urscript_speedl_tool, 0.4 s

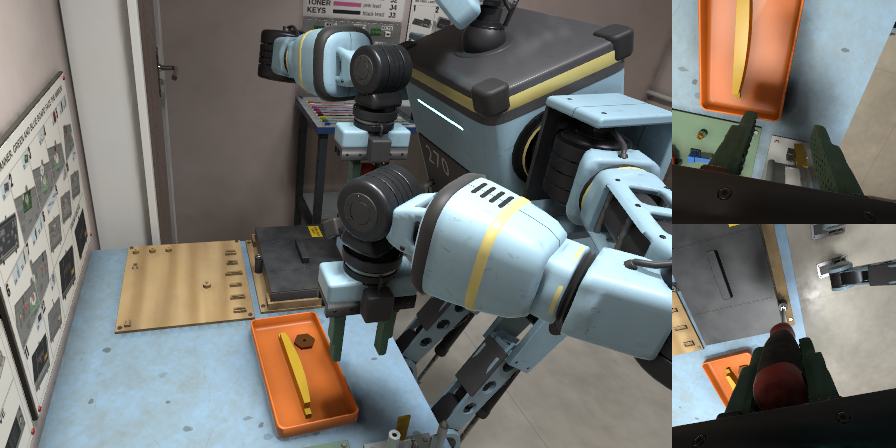R 79 356 750, 0 100 -2, 96 1 27, 29. L 69 442 481, 0 100 0, 96 0 27, 51. Base. Camera 1399, 4 48 88, 100 -9 0

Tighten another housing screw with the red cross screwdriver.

speedl(in_tool([0.001, 0.002, 0.008, 0.00, 0.00, 0.00]), a=5) # right
rq_move(255) # right
speedl(in_tool([0.000, 0.000, 0.000, 0.00, 0.00, 0.00]), a=5) # left
rq_move(138) # left
set_base([0.000, 0.000, 0.000])
